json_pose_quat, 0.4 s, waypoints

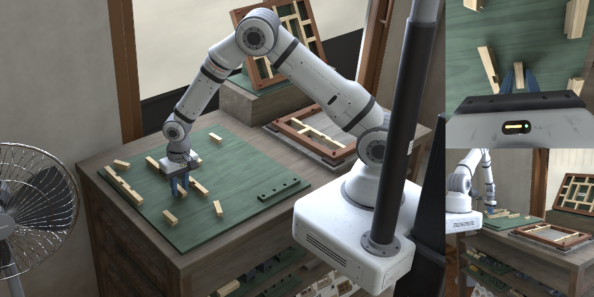R 563 300 29, 0 0 -100, 5 100 0, 26. Camera -490 996 996, 65 -53 -54, -63 -78 1
{"arm": {"position": [0.563, 0.300, 0.029], "rotation": [0.002, 0.023, 1.000, 0.000], "gripper": 0.026}}

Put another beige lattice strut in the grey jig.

{"arm": {"position": [0.563, 0.301, 0.029], "rotation": [0.002, 0.021, 1.000, -0.002], "gripper": 0.000}}
